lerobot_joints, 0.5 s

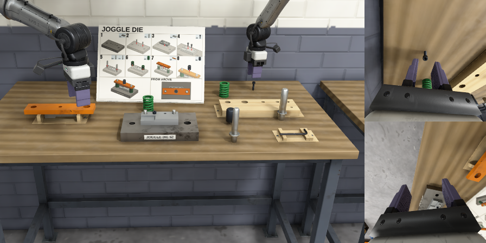R joints -44 34 -29 127 0 -73 123, 55 -224 174, -1 -1 -100, -98 -18 1, 70. L joints -31 60 -88 71 -72 -31 64, -228 509 77, 0 0 -100, 100 -8 0, 32. Torso joints 711. Base. Camera 1181 -300 636, -85 30 -44, 32 95 2
{"right_j1.pos": -44.5, "right_j2.pos": 33.8, "right_j3.pos": -29.0, "right_j4.pos": 126.7, "right_j5.pos": 0.5, "right_j6.pos": -73.5, "right_j7.pos": 123.1, "right_grip.pos": 74, "left_j1.pos": -30.8, "left_j2.pos": 59.7, "left_j3.pos": -88.3, "left_j4.pos": 71.0, "left_j5.pos": -72.1, "left_j6.pos": -30.9, "left_j7.pos": 63.6, "left_grip.pos": 34, "t1.pos": 711.4, "forward.pos": 0.0, "left.pos": 0.0, "turn_left.pos": 0.0}

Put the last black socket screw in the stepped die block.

{"right_j1.pos": -44.5, "right_j2.pos": 33.8, "right_j3.pos": -29.1, "right_j4.pos": 126.7, "right_j5.pos": 0.4, "right_j6.pos": -73.5, "right_j7.pos": 123.1, "right_grip.pos": 74, "left_j1.pos": -29.1, "left_j2.pos": 54.7, "left_j3.pos": -88.3, "left_j4.pos": 62.1, "left_j5.pos": -77.8, "left_j6.pos": -28.4, "left_j7.pos": 70.3, "left_grip.pos": 34, "t1.pos": 711.5, "forward.pos": -0.1, "left.pos": -0.2, "turn_left.pos": 0.0}
